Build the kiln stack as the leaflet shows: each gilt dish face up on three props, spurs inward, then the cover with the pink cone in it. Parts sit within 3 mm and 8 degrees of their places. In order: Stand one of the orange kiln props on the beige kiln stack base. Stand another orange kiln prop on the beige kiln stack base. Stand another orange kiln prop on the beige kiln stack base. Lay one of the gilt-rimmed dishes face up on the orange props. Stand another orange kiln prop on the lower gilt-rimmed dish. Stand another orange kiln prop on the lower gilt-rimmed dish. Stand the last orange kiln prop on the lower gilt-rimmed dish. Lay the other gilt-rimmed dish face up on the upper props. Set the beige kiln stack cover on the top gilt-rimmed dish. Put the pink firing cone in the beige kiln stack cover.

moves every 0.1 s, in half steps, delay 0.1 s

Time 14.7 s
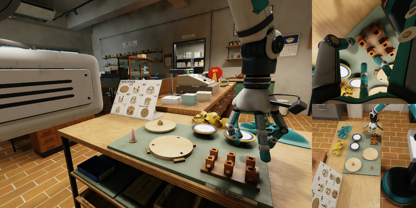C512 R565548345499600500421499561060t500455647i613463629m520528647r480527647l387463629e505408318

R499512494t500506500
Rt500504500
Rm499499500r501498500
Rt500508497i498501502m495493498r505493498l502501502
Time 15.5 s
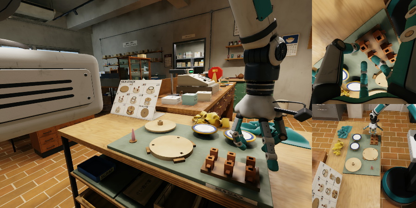C512 R566552343500600500417500556040t500471646i611464630m516522646r484522646l388464630e507410318

hold
R498498500i501500499
Ri502499498r499501500
hold
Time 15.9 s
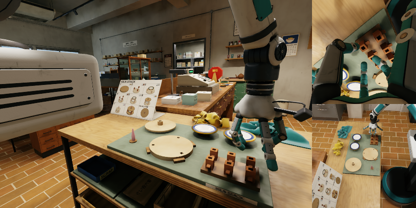C512 R566552343500600500417500556044t500469647i611464631m518524646r483524647l387463629e507410318

R498500500i503499497
R496506499
R496514499500498498500
R498520500
R500524500
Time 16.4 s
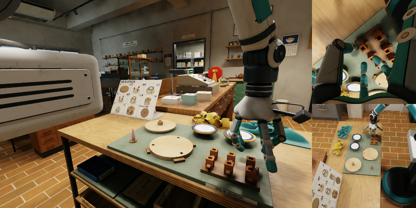C512 R566554343500600500417500556045t500469647i611464631m518524646r482525647l387463629e508411319

R498526500
R496528499
R498528500500498500500
R498526500
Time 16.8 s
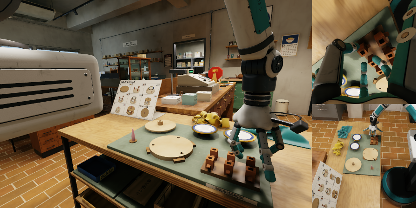C512 R566560343500600500417500555045t500469647i611464631m518524646r482525647l387463629e510415320

R496524499
R496518499
R498512500
R500504500
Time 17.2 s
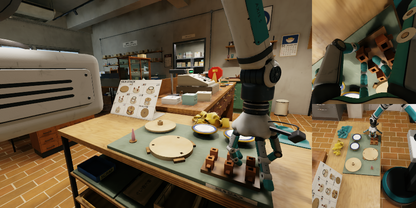C512 R565566344500600500416500555045t500469647i611464631m518524646r482525647l387463629e512419321

hold
hold
R500498500t500502500i502500498m499499500r501499500
R502496500t500505500m497496500r503496500
Rt500505500
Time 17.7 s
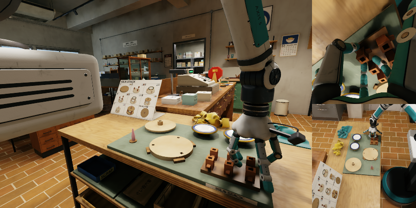C512 R566566344500600500416500555044t500470647i611464631m518524646r482525647l387463629e513420321

Rt500505500i502499498m497496500r503496500
Rt500505500m497496500r503496500
Rt500505500m497496500r503496500
Rt500505500m497496500r503496500
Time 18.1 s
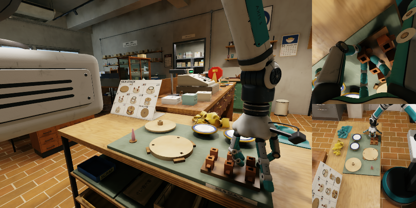C512 R566566344500600500416500555032t500476647i611464631m514520647r486520647l387463629e513420321

Rt500505500m497496500r503496500
Rt500505500m497496500r503496500
Rt500500499m500499500
Rt500506497i500500499m497495497r503495497l501501501
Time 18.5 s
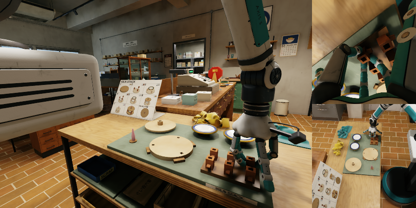C512 R566566344500600500416500555023t500481647i612464630m512516647r488516647l387463629e513419321

Rt500512493i497501502m494491494r506492494l503502503
R498498500t500517491i495502505m492489492r508489492l506502506
R498492500i495502505r507489493l506502505
R498486500i495501503m493489494l506502505
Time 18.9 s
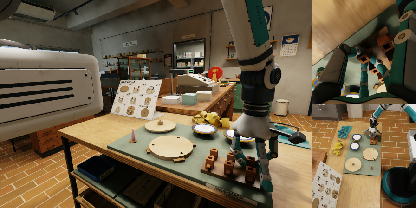C512 R566566344500600500416500555020t500482646i606466635m510515646r490515646l390464632e513420321

R498482500i495501503m494489494r506489494l506502505
R498478500i497501502
R498472500
R498464500
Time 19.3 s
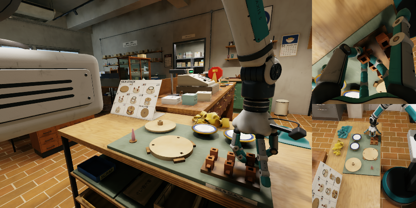C512 R566564344500600500416500555020t500482646i598468641m510515646r490515646l398467639e511417321

R495452503l501500501
R490446512
R476452534i503499498m495489494r505488494
R458468555
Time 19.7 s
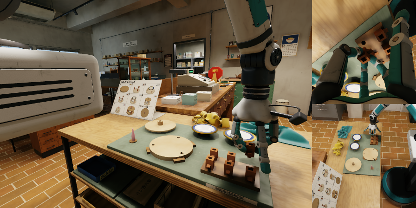C512 R565554345500600500416500555020t500482646i597469642m510515646r490515646l400467640e507411320

R443484567
R437494570
R430500573
R427500576
